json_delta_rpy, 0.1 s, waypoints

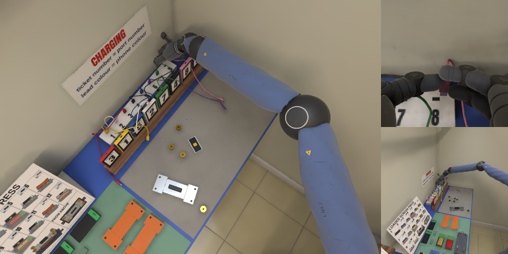R 414 -1354 905, 43 -47 -77, -74 -67 -1, 1, tips 0 -15 158, 15 2 158, -15 16 162. Base. Camera 427 -610 1880, -8 -35 -94, -98 19 1

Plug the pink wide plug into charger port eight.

{"arm": {"position": {"x": 7.5, "y": 2.1, "z": -17.4}, "rotation": {"roll": -0.6, "pitch": -0.1, "yaw": -0.3}, "grip": 0.00, "thumb": {"thumb_x": 0.0, "thumb_y": 4.5, "thumb_z": -2.7}, "index": {"index_x": 0.0, "index_y": 0.0, "index_z": 0.5}, "middle": {"middle_x": 0.0, "middle_y": -6.1, "middle_z": -3.1}}}
